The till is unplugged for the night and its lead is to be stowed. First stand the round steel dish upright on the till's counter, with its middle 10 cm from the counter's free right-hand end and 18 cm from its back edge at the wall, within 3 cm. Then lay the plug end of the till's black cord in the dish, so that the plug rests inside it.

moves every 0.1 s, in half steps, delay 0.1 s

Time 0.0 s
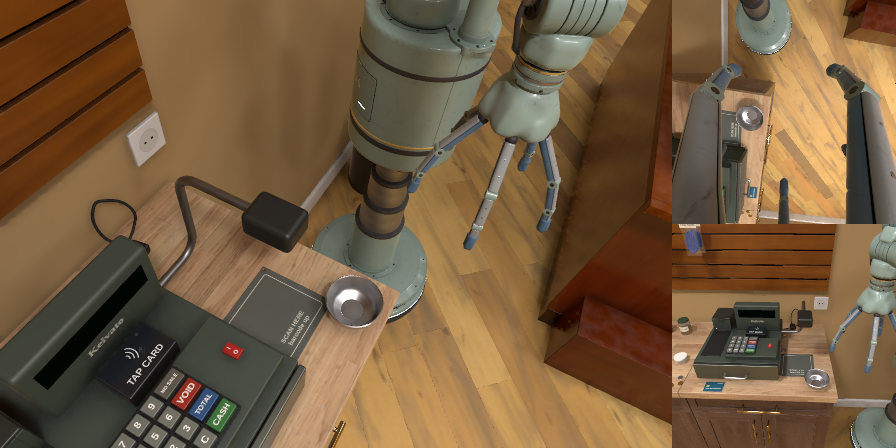C553 R561627364500600500530500405182t500400692i595469692m559581692r441581692l405469692e560523409

hold
R488516497500502500500t500506500i494502500m497495500r503495500l506502500
R471540494497504499500t500512500i489504500m493491500r507491500l511504500
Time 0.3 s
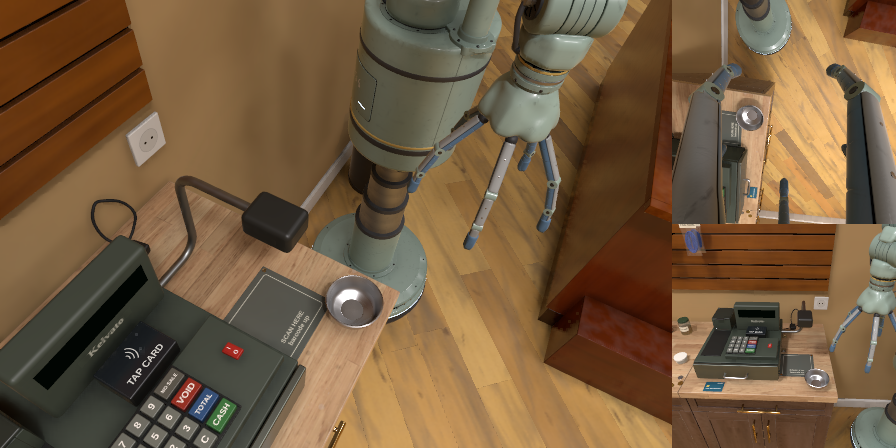C553 R561628364500600500530500405182t500400692i595469692m559581692r441581692l405469692e560523409

R456564490496506500500t500511500i489504500m493491500r507491500l511504500
R446578488496508500500t500509500i490503500m494491500r506491500l510503500
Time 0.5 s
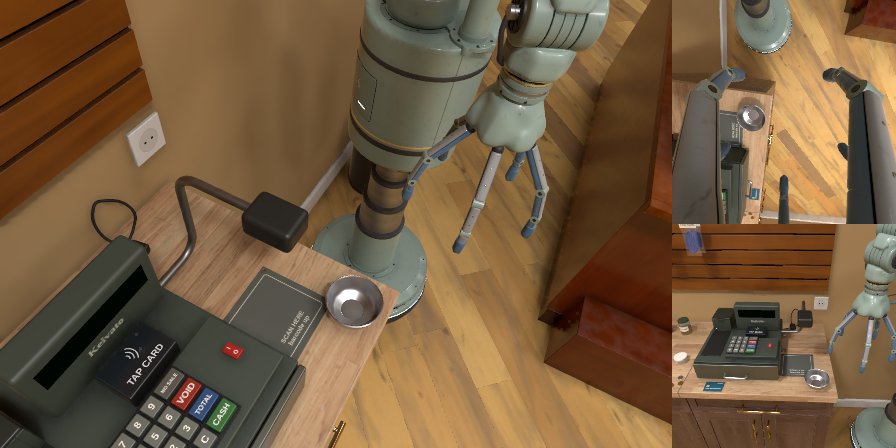C553 R557633363500600499528499404169t500409692i586472692m553574692r447574692l414472692e559524408

R439586487496508500500t500506500i490503500m494491500r506491500l510503500
R434590487495508498500t500505500i490503500m494491500r506491500l510503500
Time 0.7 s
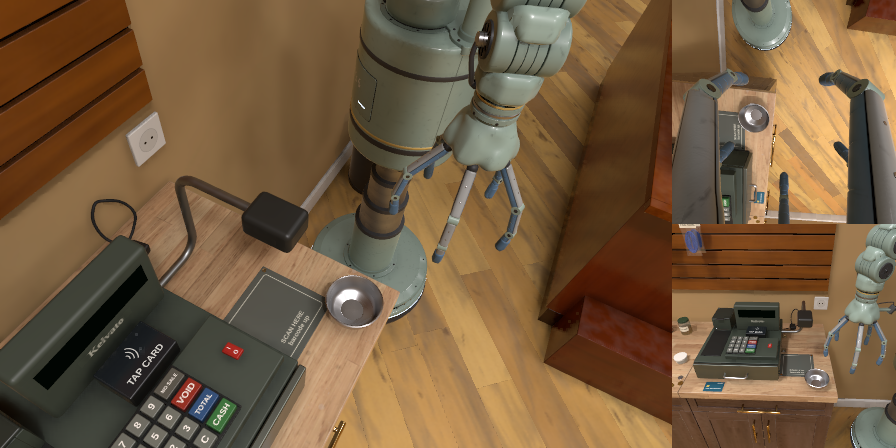C553 R553639362500600498526498404161t500413692i582473692m551570692r449570692l418473692e555529405

R435588488493510499500t500505500i490503500m494491500r506491500l510503500
R438588485493510499500t500507500i491503500m494492500r506492500l509503500
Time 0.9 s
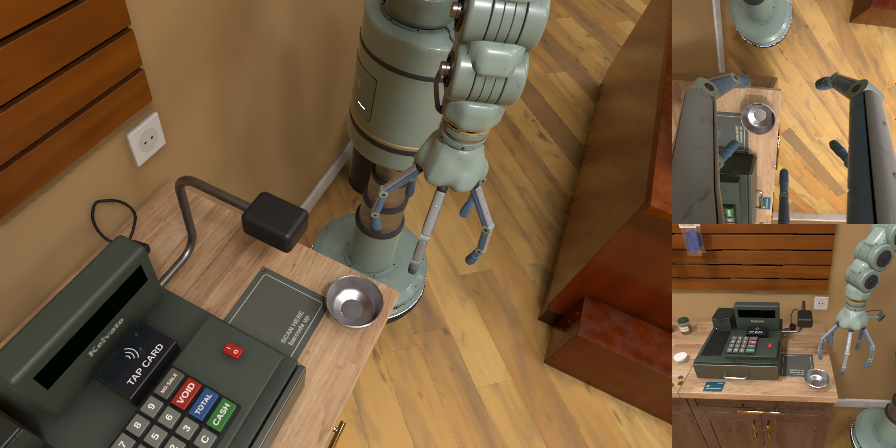C553 R547649360501600497523497403148t500417692i575476692m547564692r454564692l425476692e549534401

R440584484493508499500t500508500i496501500m498497500r502497500l504501500
R440580486494508501500t500509500i496501500m498497500r502497500l504501500
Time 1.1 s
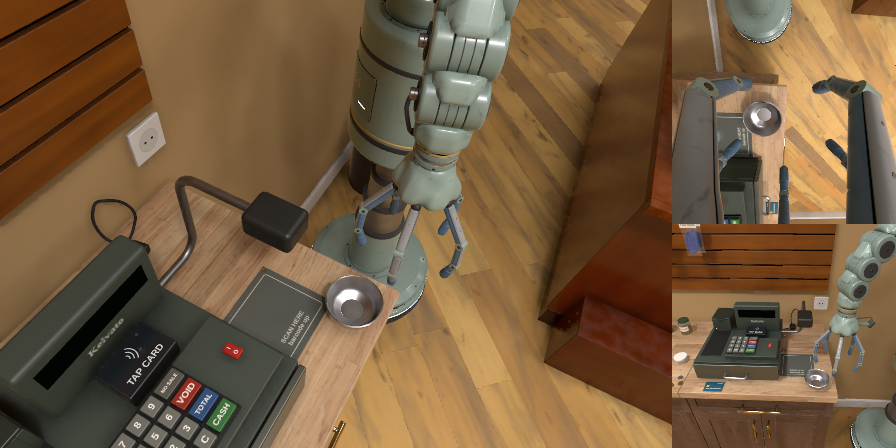C553 R540658359502600496520495402138t500421692i569477692m543559692r457559692l431477692e544541398

R448572489494508501500t500499500i497501500m498497500r502497500l503501500
R455562488494506501500t500502500i489504500m493490500r507490500l511504500
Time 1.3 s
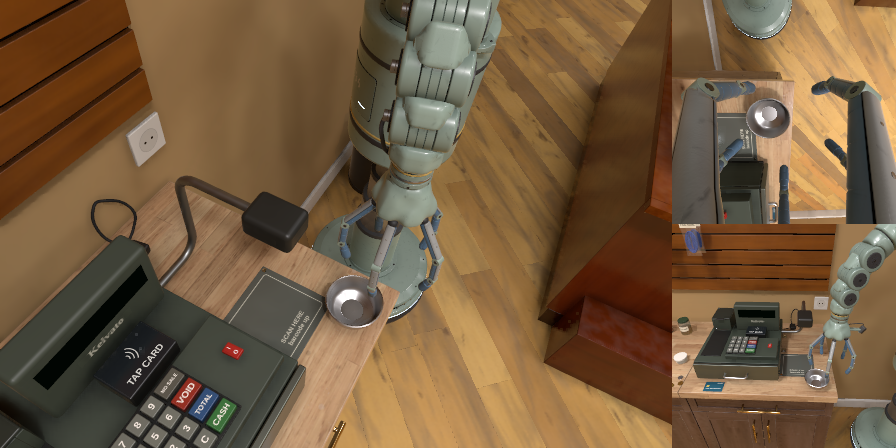C553 R534667357502600494517494402132t500426692i568478692m542558692r458558692l432478692e538547395

R461554492494506501500t500502500i499500500m500499500r500499500l501500500
R465544492494504501500t500505500i498501500m499499500r501499500l502501500
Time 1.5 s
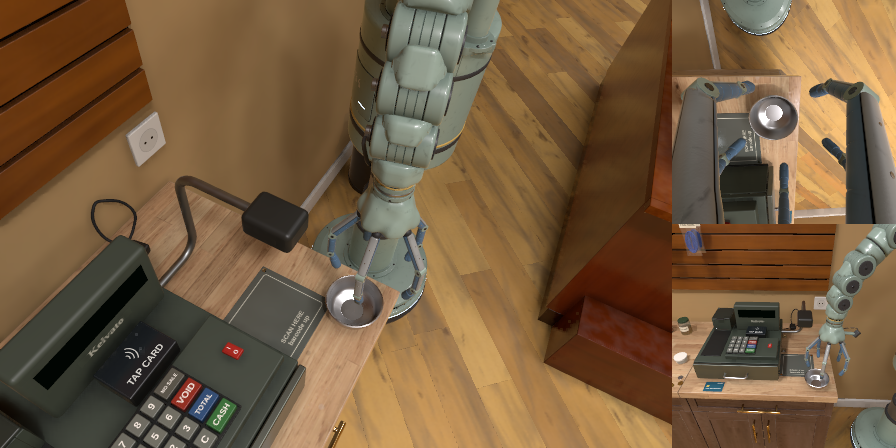C553 R528675356502600493514492401122t500426692i561480692m538552692r462552692l439480692e534553393

R475534494496504500500i505498500m504505500r496505500l495498500
R480528496
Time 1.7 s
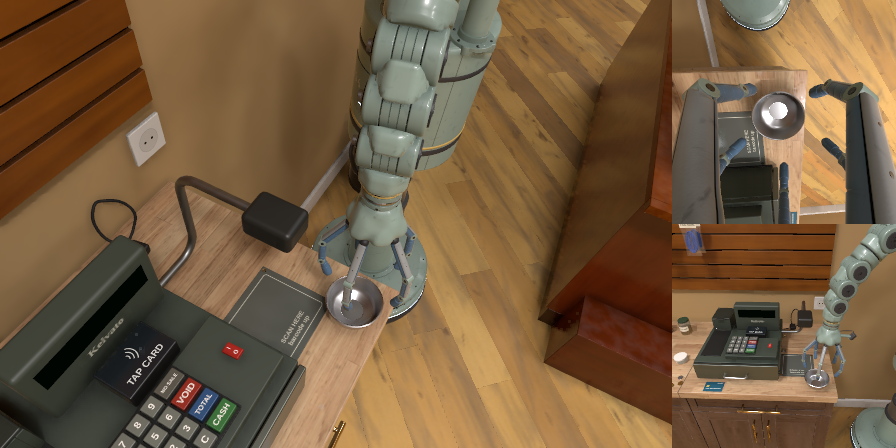C553 R525679355502600491513491401123t500430692i563480692m539553692r461553692l437480692e530557392

R488520497498502501500
hold
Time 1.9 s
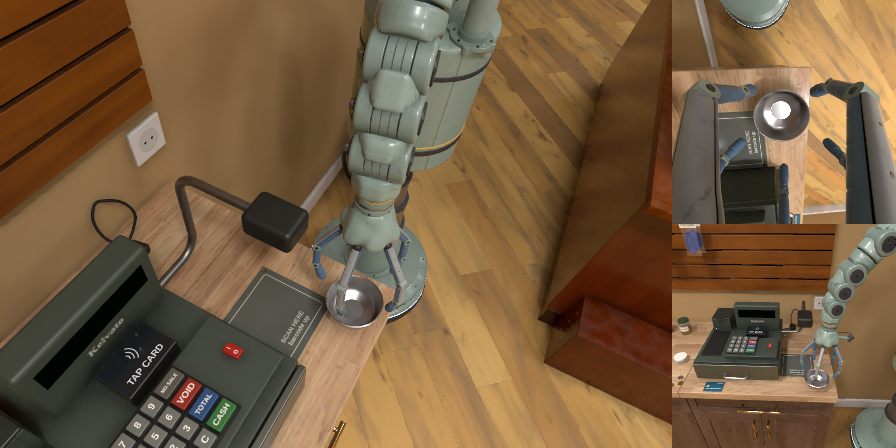C553 R523682355502600491512490401126t500430692i565479692m540556692r460556692l435479692e528559391

hold
hold
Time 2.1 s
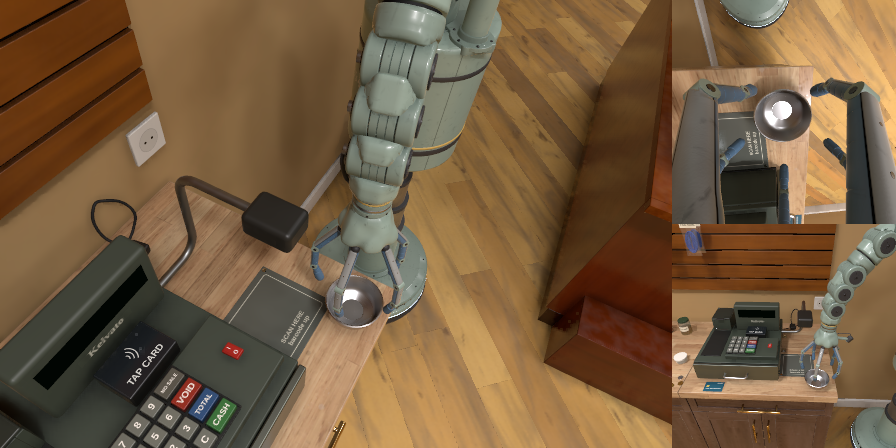C553 R523682355502599490511490401127t500430692i565479692m541556692r459556692l435479692e528561391

hold
R498522496
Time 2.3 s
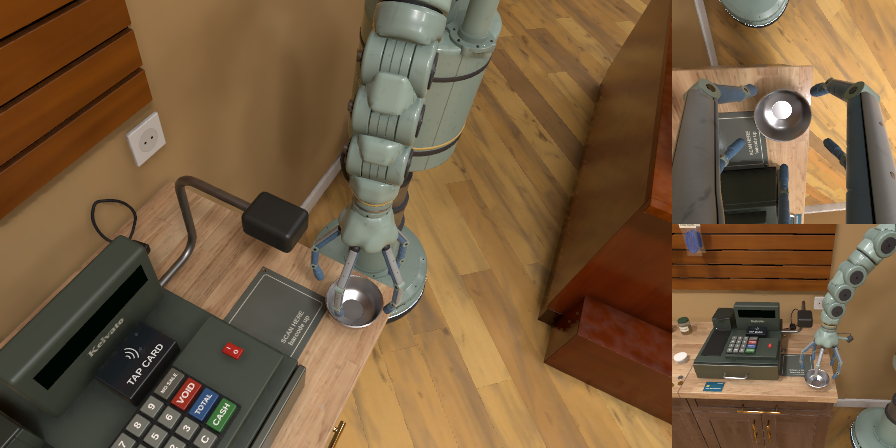C553 R523682355502599490511490401127t500430692i565479692m541556692r459556692l435479692e528560391

R497544495
R499554494
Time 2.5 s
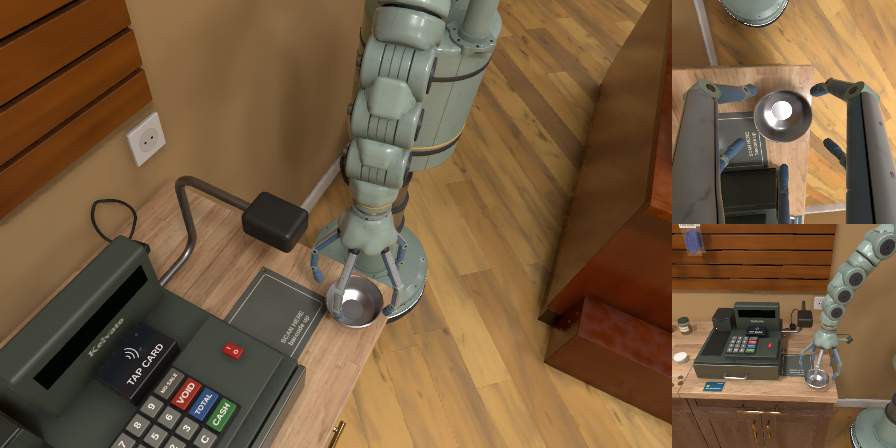C553 R523685354502599490511490401127t500430692i565479692m541556692r459556692l435479692e528562390

R500550496
R502544499
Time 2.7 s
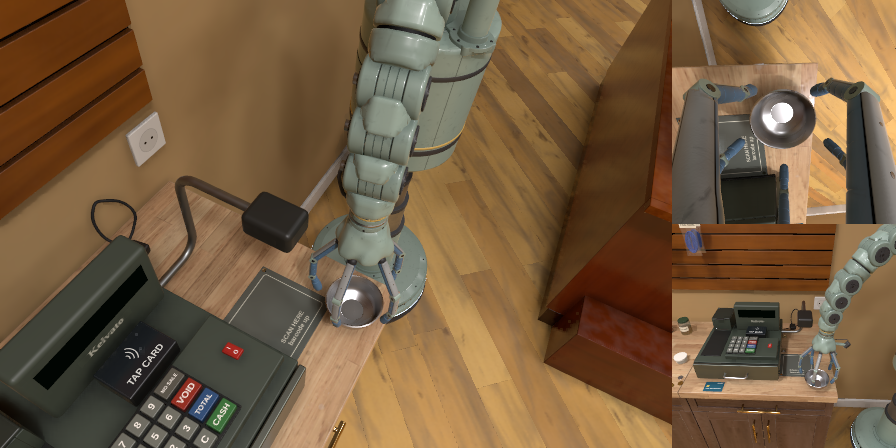C553 R522691353502600490511490401127t500430692i565479692m541556692r459556692l435479692e527567388

R501536497
R501528497
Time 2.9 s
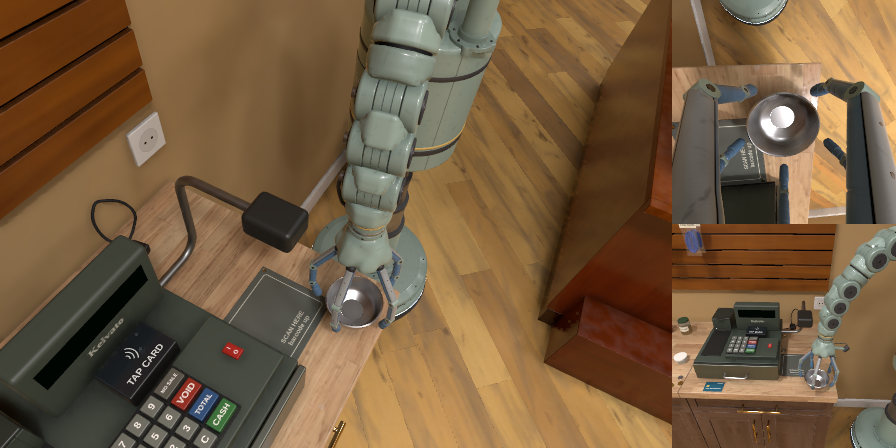C553 R522694353502600490511490401127t500430692i565479692m541556692r459556692l435479692e527571387

R501522497
R499512498
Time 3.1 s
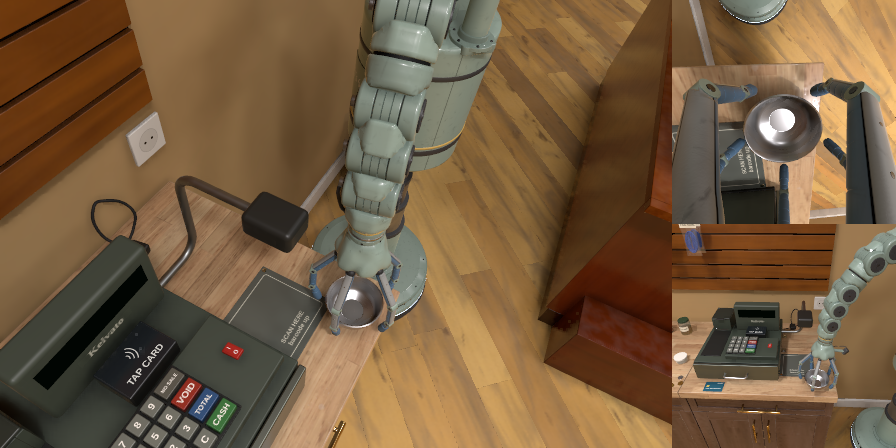C553 R523698353502600490511490401127t500430692i565479692m541556692r459556692l435479692e527574386

R499504498
hold
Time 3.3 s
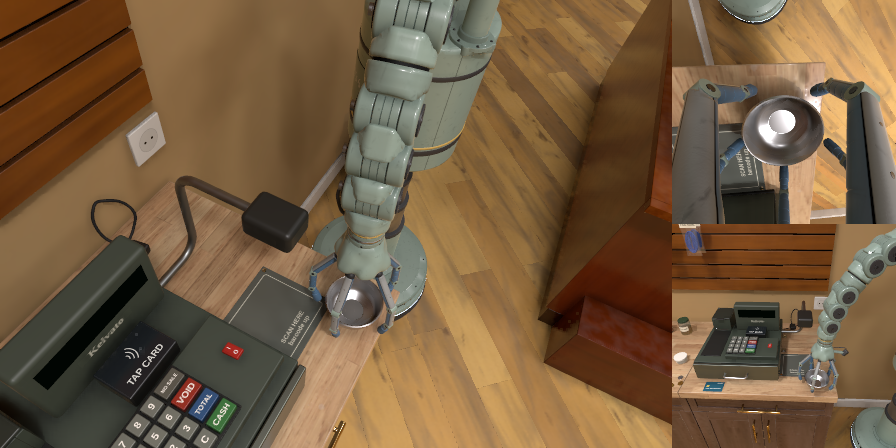C553 R523699353502600490511490401127t500430692i565479692m541556692r459556692l435479692e527575386

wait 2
Rt500508500i493502500m496494500r504494500l507502500
hold
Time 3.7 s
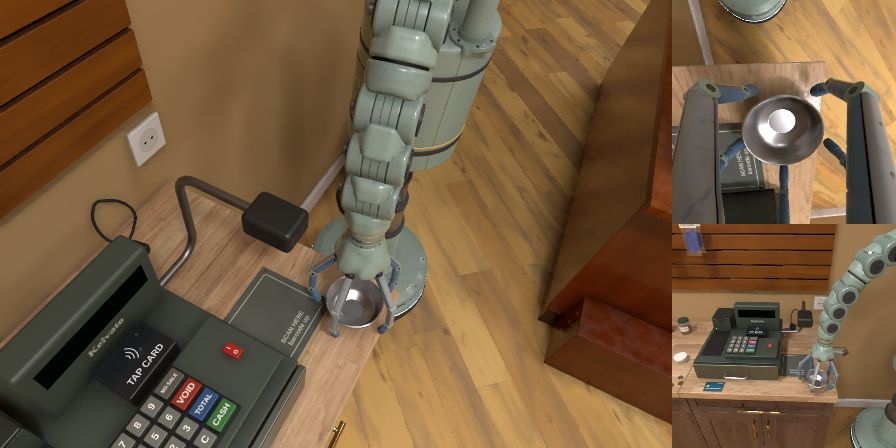C553 R523699353502599490511490401127t500430692i565479692m541556692r459556692l435479692e527575386

Rt500508500i493502500m496494500r504494500l507502500
Rt500508500i493502500m496494500r504494500l507502500
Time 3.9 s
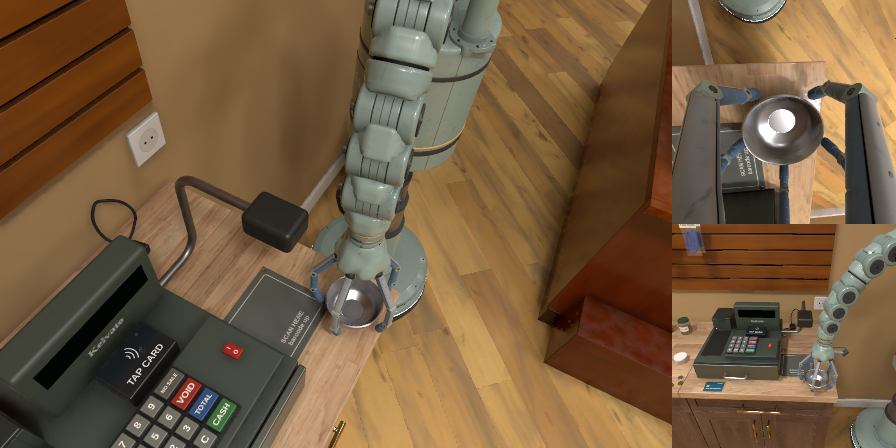C553 R522699353502599490511490401114t500437692i559481692m537551692r463551692l441481692e527575386

Rt500508500i493502500m496494500r504494500l507502500
Rt500508500i493502500m496494500r504494500l507502500
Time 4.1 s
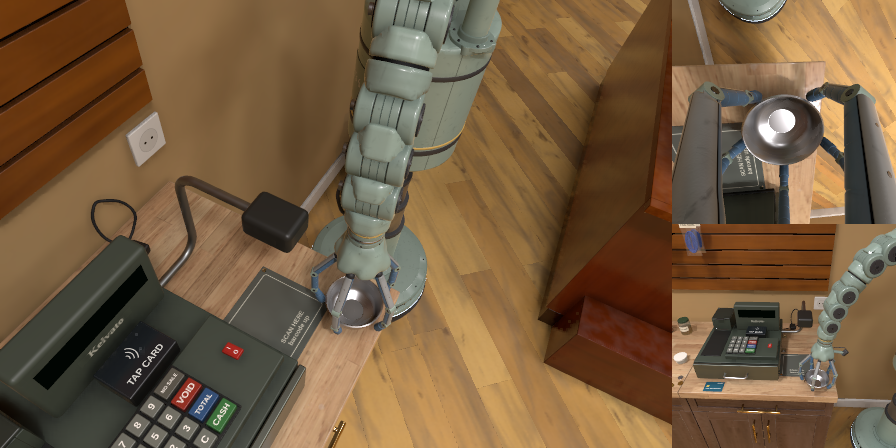C553 R522699353502599490511490401105t500442692i556482692m535548692r465548692l444482692e527575386

Rt500505500i494502500m496494500r504494500l506502500
Rt500505500r504495500
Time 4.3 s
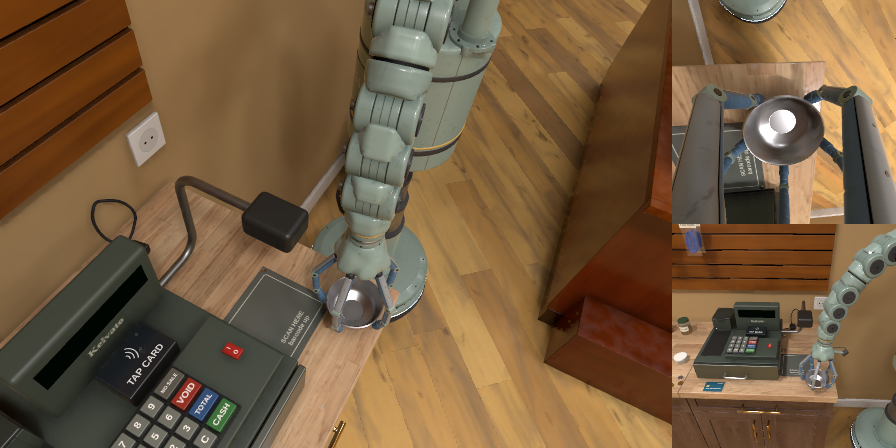C553 R522699353502599490511490401098t500446692i552483692m532545692r467545692l448483692e527575386

Rt500506499i494502499m496494499r504494499l506502499
Rt500507499i493502499l507502499
Rt500508499r504494499
Rt500509499i493502499m496494499l507502499
hold
R495488509
